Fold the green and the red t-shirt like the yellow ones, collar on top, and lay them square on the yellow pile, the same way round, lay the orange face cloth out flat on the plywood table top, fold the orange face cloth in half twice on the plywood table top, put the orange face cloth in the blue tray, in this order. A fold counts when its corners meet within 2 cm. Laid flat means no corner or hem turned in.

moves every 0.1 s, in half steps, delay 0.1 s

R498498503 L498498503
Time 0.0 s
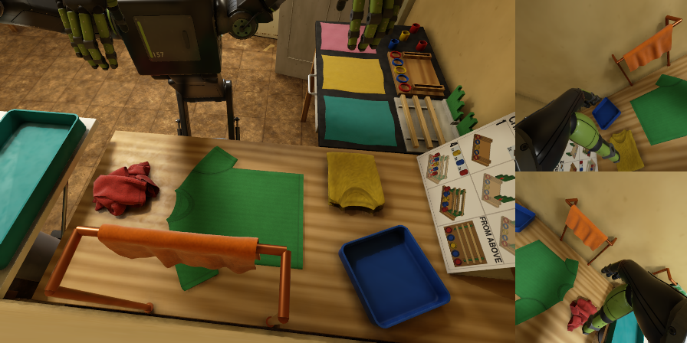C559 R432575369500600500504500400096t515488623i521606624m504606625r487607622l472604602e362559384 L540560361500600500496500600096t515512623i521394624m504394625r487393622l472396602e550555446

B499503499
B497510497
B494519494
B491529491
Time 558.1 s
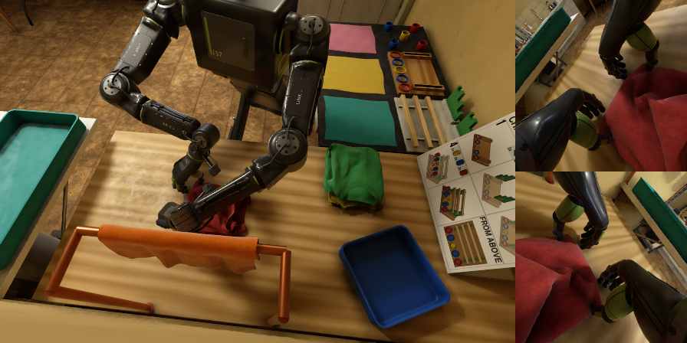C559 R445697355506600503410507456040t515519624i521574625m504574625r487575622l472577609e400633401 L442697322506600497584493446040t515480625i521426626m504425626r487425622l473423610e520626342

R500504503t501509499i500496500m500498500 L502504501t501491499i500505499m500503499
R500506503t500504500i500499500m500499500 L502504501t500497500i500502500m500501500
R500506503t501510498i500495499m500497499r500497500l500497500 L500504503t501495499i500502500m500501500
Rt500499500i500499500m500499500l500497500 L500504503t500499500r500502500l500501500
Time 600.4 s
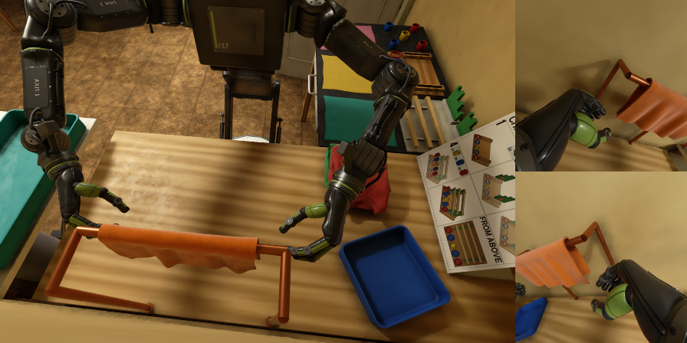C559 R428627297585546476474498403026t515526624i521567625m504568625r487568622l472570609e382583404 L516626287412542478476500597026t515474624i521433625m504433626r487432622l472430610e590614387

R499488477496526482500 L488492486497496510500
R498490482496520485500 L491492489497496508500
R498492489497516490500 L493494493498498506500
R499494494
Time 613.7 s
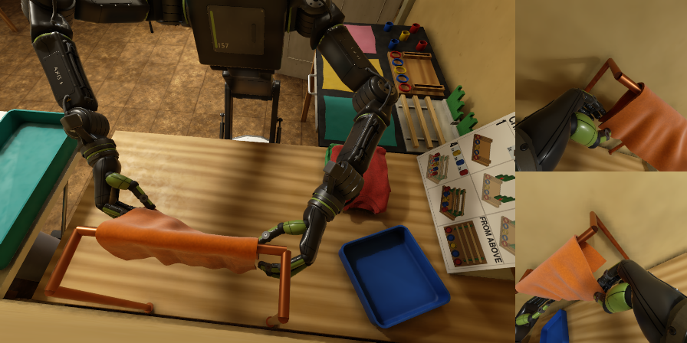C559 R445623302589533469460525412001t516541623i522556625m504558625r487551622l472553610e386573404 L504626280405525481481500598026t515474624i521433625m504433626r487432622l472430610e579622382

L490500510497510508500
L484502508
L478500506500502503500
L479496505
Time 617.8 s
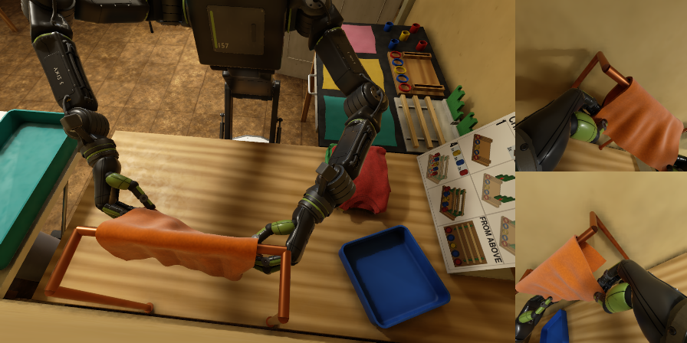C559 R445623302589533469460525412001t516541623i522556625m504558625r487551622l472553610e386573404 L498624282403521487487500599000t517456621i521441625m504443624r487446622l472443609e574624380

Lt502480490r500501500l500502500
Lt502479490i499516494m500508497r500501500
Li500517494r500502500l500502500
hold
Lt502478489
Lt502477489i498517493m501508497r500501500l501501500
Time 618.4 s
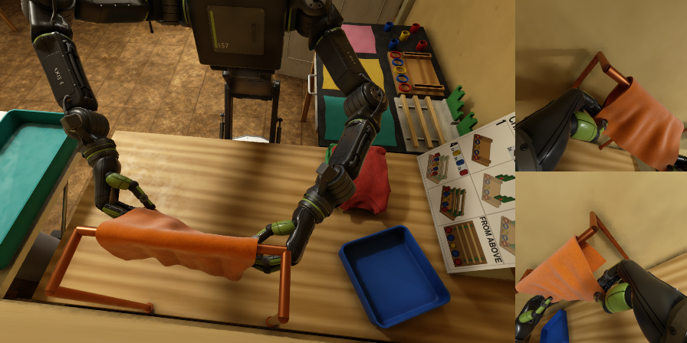C559 R445623302589533469460525412001t516541623i522556625m504558625r487551622l472553610e386573404 L497624282403521487487500599000t517456622i522442625m503444625r487448622l472446609e574624380

L500496507501500498500
L500496514504498498500
L499492522510498497500m501509496r500501500l500501500
L499492529512496497500t502477488i498518493e529454504
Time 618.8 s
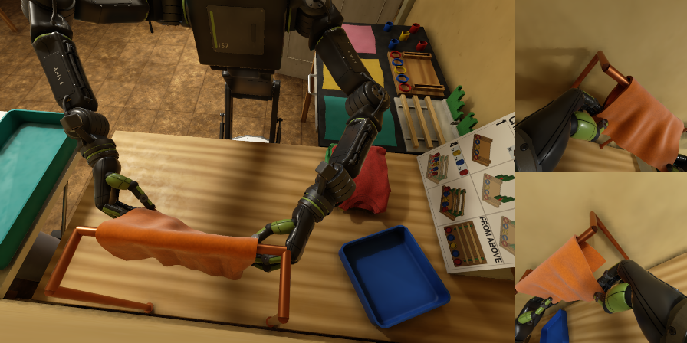C559 R445623302589533469460525412001t516541623i522556625m504558625r487551622l472553610e386573404 L497624283403522487486498599000t517456622i522442626m504444625r487448622l473446609e578621381

L500492532512496497500e529448504
L501490533513496495500e527450507
L501490533515496493500e519456504
L501488530513496495500t502476488e519460508
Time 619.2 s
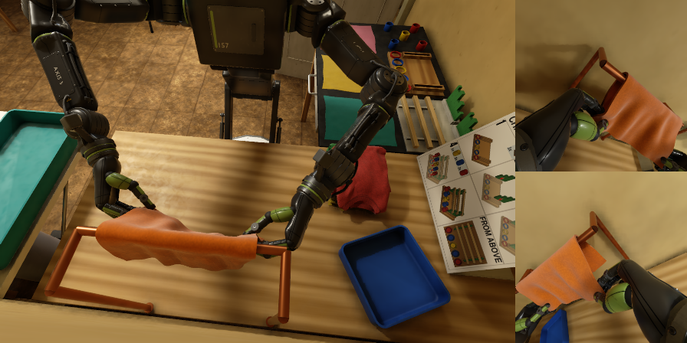C559 R445623302589533469460525412001t516541623i522556625m504558625r487551622l472553610e386573404 L498623289405527487483488598000t517456622i521442626m504444625r487449622l472447609e584610383

L499488529515496496500
L501486526516494494500l500501500
L501486523513494495500r500501500
L500490517508496496500m501509496
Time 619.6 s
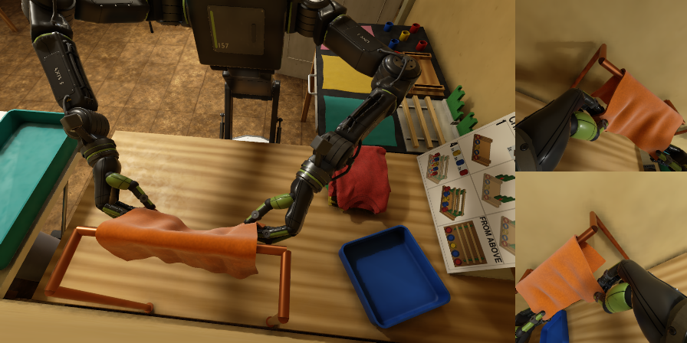C559 R445623302589533469460525412001t516541623i522556625m504558625r487551622l472553610e386573404 L498621294406532486478478595000t517456622i521442626m504444625r487449622l472448609e587603384

L500494510
hold
hold
hold
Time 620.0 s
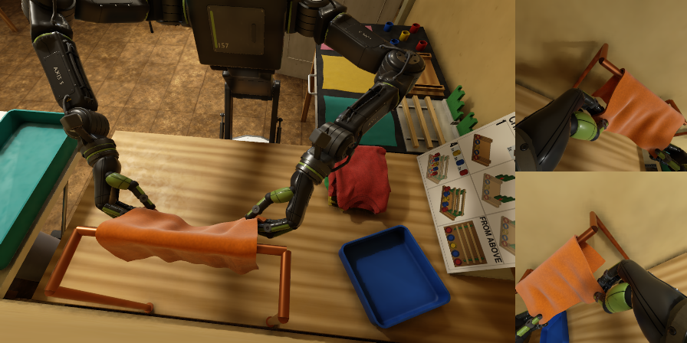C559 R445623302589533469460525412001t516541623i522556625m504558625r487551622l472553610e386573404 L499620296407533485477476594000t517456622i521442626m505444625r487450622l472448609e588603384

hold
hold
hold
hold
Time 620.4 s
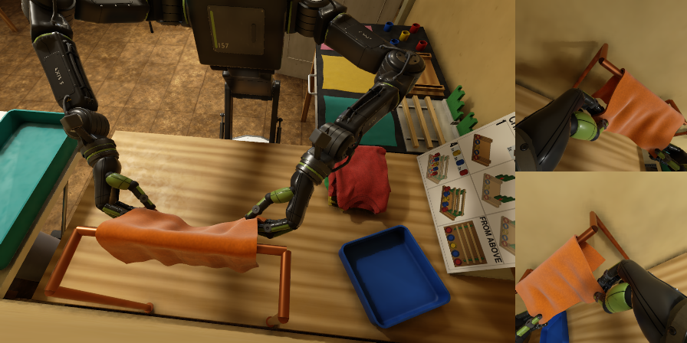C559 R445623302589533469460525412001t516541623i522556625m504558625r487551622l472553610e386573404 L498620296407533485477476594000t517456622i521442626m505444625r487450622l472448609e588603384

hold
hold
hold
hold
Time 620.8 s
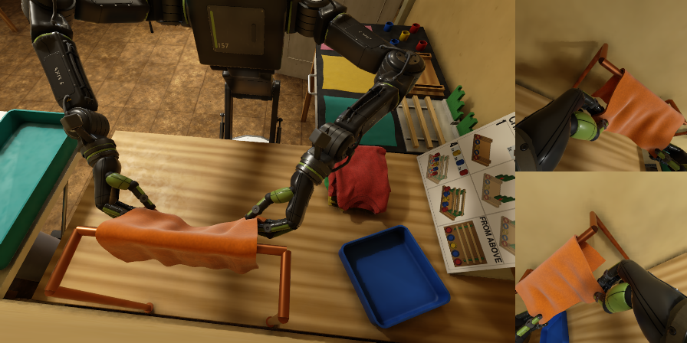C559 R445623302589533469460525412001t516541623i522556625m504558625r487551622l472553610e386573404 L498620296407533485477476594000t517456622i521442626m505444625r487450622l472448609e588603384

hold
hold
hold
hold
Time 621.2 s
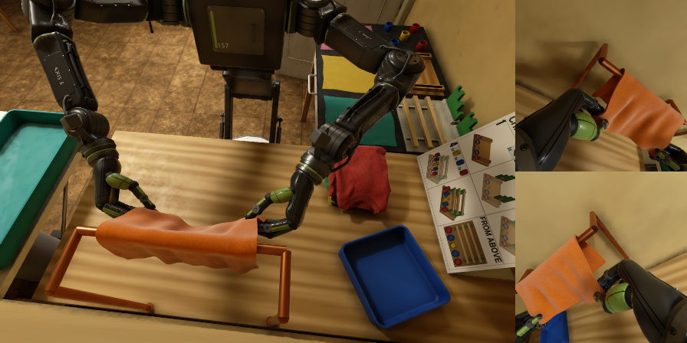C559 R445623302589533469460525412001t516541623i522556625m504558625r487551622l472553610e386573404 L498620296407533486477476594000t517456622i521442626m505444625r487450622l472448609e588603384

hold
hold
hold
hold
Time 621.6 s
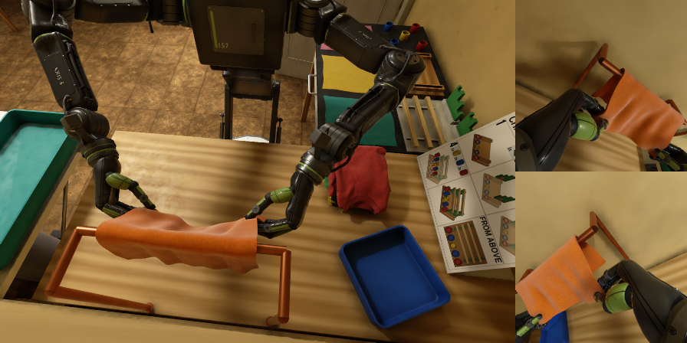C559 R445623302589533469460525412001t516541623i522556625m504558625r487551622l472553610e386573404 L498620296407533486477476594000t517456622i521442626m505444625r487450622l472448609e588603384

hold
hold
hold
hold
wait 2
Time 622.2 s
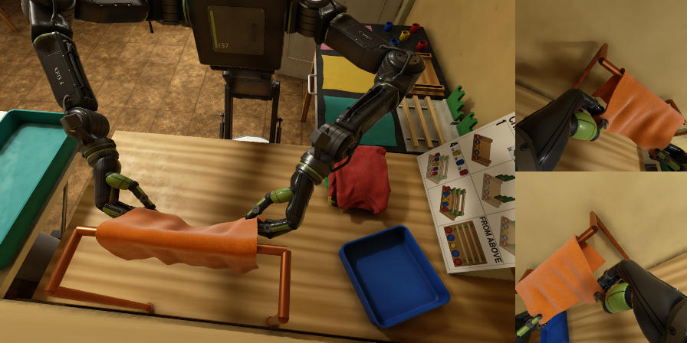C559 R445623302589533469460525412001t516541623i522556625m504558625r487551622l472553610e386573404 L498620296407533485477476594000t517456622i521442626m505444625r487450622l472448609e588603384

hold
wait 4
Re497510498
hold
hold
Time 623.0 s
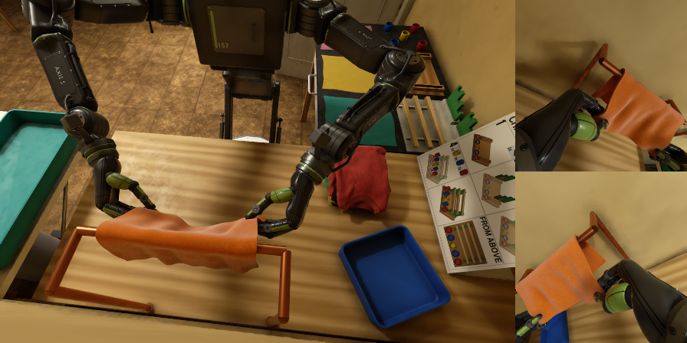C559 R445623302589533469460525412001t516541623i522556625m504558625r487551622l472553610e385574405 L498620296407533485477477594000t517456622i521442626m505444625r487450622l472448609e588603384

hold
R502498504496506502500 L499498504
R502496504495512504500 L499498504500498500500
R501494508497518505500 L500496507503496500500
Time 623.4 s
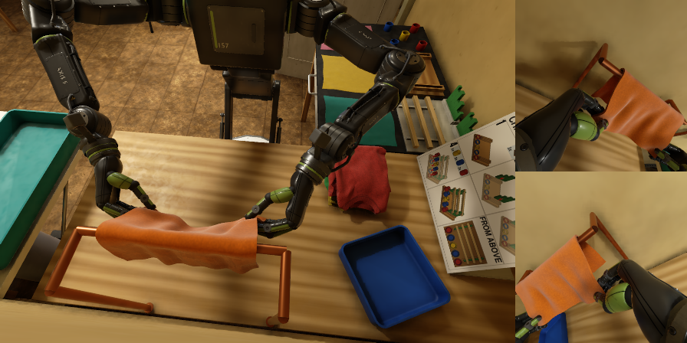C559 R445623302587534465456523413001t516541623i522556625m504558625r487551622l472553610e383576405 L498620296407533485476476594000t517456622i521442626m505444625r487450622l472448609e588603384

R502492511497522508500e481526506 L501494513504494498500
R502488514499524509500e484522506 L500494517505492496500
R502482518503522512500e498498503 L501490523505490496500
R504470522511516513500e511464505 L503480527507490493500
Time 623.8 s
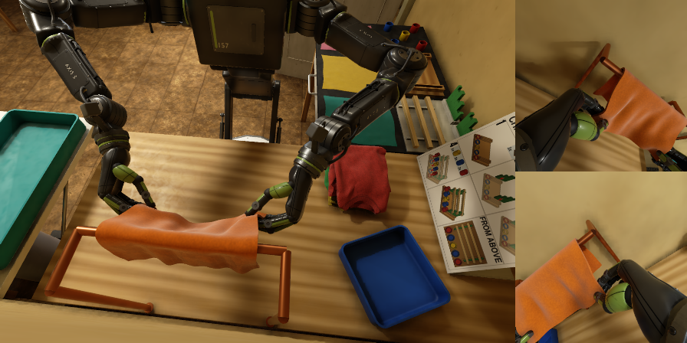C559 R444621304577539451440519422001t516542623i522556625m504558625r487551622l472553610e380579407 L499619299409536481470474592000t517456622i521442626m505444625r487450622l472448609e589601385

R505462528519510511500m500490496e517444510 L505468531511492488500
R504458532523504509500e517444514 L503460534514494488500
R503462537524502507500e508462516 L500462537517496487500
R504468540524502505500e502478514 L501466540517496487500
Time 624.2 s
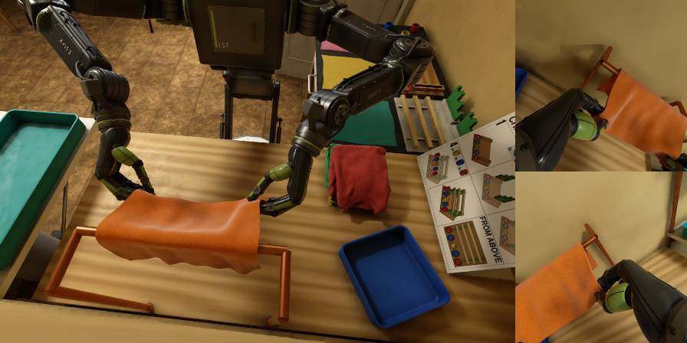C559 R445613311572552454435526429001t516542623i522556625m503558626r487551622l472553610e382568411 L500613305413546480463468587000t517456622i521442626m505444626r487450622l472448609e590594386

R503472544521502505500e501480513 L500472544515496486500
R505476548518504506500 L502476548514496488500
R507478549517506504500 L506480551514494488500
R504482550515506503500 L506484551513494489500e500470507
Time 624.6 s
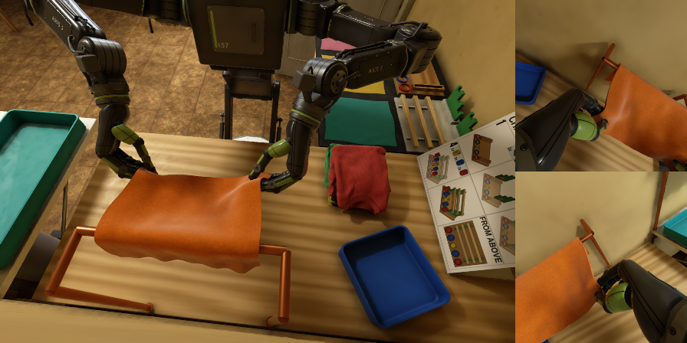C559 R446609320568561460432534435000t515542623i522556625m503558626r487551622l472553610e382563414 L501608315419556482456462581000t517456622i521442626m505444626r487450622l472448609e591588388

R504484550513504502500 L502484548513494489500
R504488550515504503500 L499486549514494488500
R505490548517502504500 L498490548517494487500
R505496541520498507500 L500496542520496485500
